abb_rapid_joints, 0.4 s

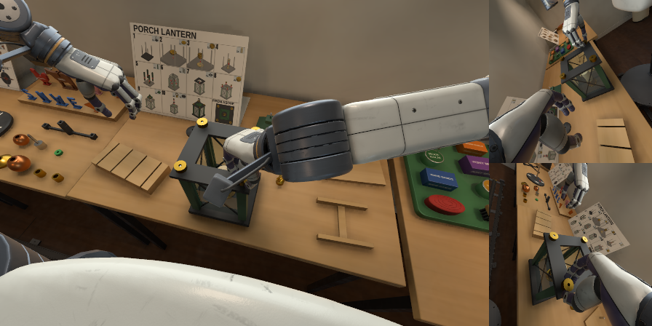R joints 96 18 -88 134 62 -76 73, 332 72 985, -1 0 -100, 67 74 0, 18, tips 14 29 124, 23 63 125, 6 61 124, -10 40 58, -21 40 53. L joints 82 88 -73 103 124 -80 -60, 425 393 1004, 0 0 -100, -25 97 0, 44, tips 15 -17 124, 24 -77 125, 6 -76 125, -10 -40 66, -21 -39 59. Torso joints 646. Base. Head 14 55. Camera 120 16 1347, 56 14 -82, 24 -97 0
T_ROB_R: MoveAbsJ [96.4,17.8,-87.7,134.1,62.4,-76.3,73.5], vmax, fine, tool0;
T_ROB_R: g_MoveTo 17.6;
T_ROB_R: Set_thumb [13.5,29.2,123.7];
T_ROB_R: Set_index [23.2,62.7,124.9];
T_ROB_R: Set_middle [6.3,60.9,124.4];
T_ROB_R: Set_ring [-10.1,40.4,58.2];
T_ROB_R: Set_little [-21.3,40.4,52.8];
T_ROB_L: MoveAbsJ [81.8,87.5,-72.6,103.0,123.6,-80.2,-60.3], vmax, fine, tool0;
T_ROB_L: g_MoveTo 43.8;
T_ROB_L: Set_thumb [15.0,-17.4,124.1];
T_ROB_L: Set_index [23.7,-76.5,125.1];
T_ROB_L: Set_middle [5.9,-75.9,125.0];
T_ROB_L: Set_ring [-9.5,-40.3,65.6];
T_ROB_L: Set_little [-21.4,-39.3,59.2];
Set_torso [646.2];
Set_base [0.0,0.0,0.0];
Set_head [13.7,55.1];

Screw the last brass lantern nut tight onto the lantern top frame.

T_ROB_R: MoveAbsJ [106.0,-1.2,-92.2,126.6,73.2,-102.6,129.6], vmax, fine, tool0;
T_ROB_R: g_MoveTo 3.3;
T_ROB_R: Set_thumb [15.3,32.7,122.9];
T_ROB_R: Set_index [23.1,61.8,124.7];
T_ROB_R: Set_middle [5.5,59.0,123.5];
T_ROB_R: Set_ring [-10.0,41.3,56.7];
T_ROB_R: Set_little [-21.2,41.3,51.4];
T_ROB_L: MoveAbsJ [81.7,87.6,-72.7,102.9,123.7,-80.1,-60.6], vmax, fine, tool0;
T_ROB_L: g_MoveTo 43.7;
T_ROB_L: Set_thumb [15.1,-17.1,124.1];
T_ROB_L: Set_index [23.6,-76.7,125.1];
T_ROB_L: Set_middle [5.8,-75.9,124.9];
T_ROB_L: Set_ring [-9.6,-40.4,65.3];
T_ROB_L: Set_little [-21.3,-39.6,58.8];
Set_base [0.0,0.1,0.0];
